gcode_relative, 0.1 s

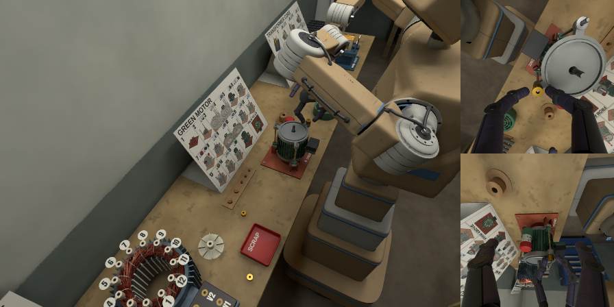R 312 -117 181, 5 54 -84, -100 9 0, 126, tips 0 -75 146, 0 74 147. L 279 -12 174, 0 0 -100, 83 56 0, 26, tips 0 21 146, 0 -21 146. Base. Camera 124 745 862, 38 -54 -76, -87 -48 -9

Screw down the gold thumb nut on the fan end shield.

T1 G91 G1 X0.0 Y0.0 Z0.0 A0.0 B0.0 C0.0 S125.5
T2 G91 G1 X0.0 Y0.0 Z0.0 A0.1 B-0.1 C10.7 S25.6
